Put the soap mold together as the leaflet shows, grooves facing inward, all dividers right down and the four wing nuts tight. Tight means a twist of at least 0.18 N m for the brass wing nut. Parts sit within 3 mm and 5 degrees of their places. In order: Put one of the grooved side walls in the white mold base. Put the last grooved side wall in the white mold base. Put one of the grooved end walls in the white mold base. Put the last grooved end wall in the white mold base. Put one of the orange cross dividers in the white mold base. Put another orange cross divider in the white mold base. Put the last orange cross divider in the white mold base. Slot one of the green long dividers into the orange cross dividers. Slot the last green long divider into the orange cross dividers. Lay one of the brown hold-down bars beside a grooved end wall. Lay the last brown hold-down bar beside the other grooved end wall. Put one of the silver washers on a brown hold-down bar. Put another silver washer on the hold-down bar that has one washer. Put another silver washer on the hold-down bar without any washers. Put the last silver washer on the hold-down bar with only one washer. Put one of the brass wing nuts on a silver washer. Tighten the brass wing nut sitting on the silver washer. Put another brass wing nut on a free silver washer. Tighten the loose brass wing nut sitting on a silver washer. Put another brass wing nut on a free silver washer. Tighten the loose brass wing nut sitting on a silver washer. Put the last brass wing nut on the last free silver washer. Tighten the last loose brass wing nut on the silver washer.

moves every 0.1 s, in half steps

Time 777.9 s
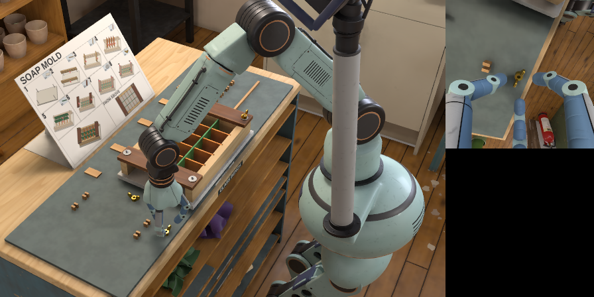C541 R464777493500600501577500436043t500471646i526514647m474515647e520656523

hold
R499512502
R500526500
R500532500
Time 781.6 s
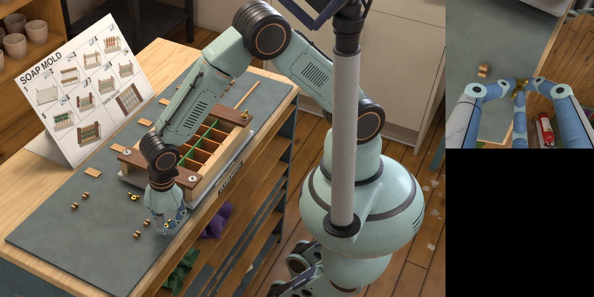C541 R464780494500600500577500436010t500485646i512507646m491505646e518657523

hold
hold
hold
R506486508502498501500
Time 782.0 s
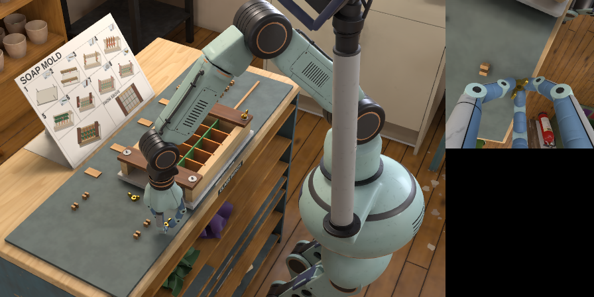C541 R464779494500600500577500436010t500485646i512507646m491505646e519657523

R512468521502494501500i495494497m504498498
R521444541503488499500
R530424559504484499500
R539414571504480499500
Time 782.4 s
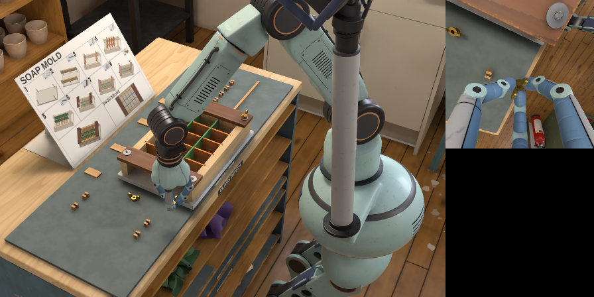C541 R468768502500600502582501443010t500485646i512507646m491505646e528649529

R541418576507478498500
R541436576507478498500
R537460568505478498500
R528496552505484498500
